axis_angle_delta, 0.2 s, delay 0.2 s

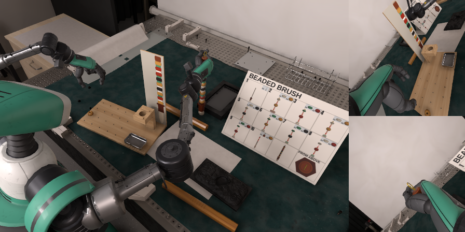R 820 -40 1104, 56 83 2, 82 -56 15, 0, tips 34 78 94, 21 42 65, 6 39 65, -10 37 59, -27 89 109. L 447 220 1034, 0 0 -100, -89 46 0, 56, tips 15 -11 124, 24 -82 125, 6 -82 125, -10 -40 66, -21 -39 59. Base. Camera 45 -598 1706, 52 47 -72, 66 -75 -1

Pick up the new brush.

right position: 0.0 0.0 -2.3; rotation: 0.97 -0.25 -0.01 0.4; thumb: -0.7 0.5 -0.6; index: 0.0 -0.1 -0.3; middle: 0.0 0.1 -0.2; ring: 0.0 0.1 -0.1
left position: 0.0 0.0 0.0; gripper: 5.6; thumb: 0.0 0.0 0.0; middle: 0.0 0.0 0.0; ring: -0.1 0.0 -0.1; little: 0.0 0.0 0.0
base: 0.0 0.0 0.0
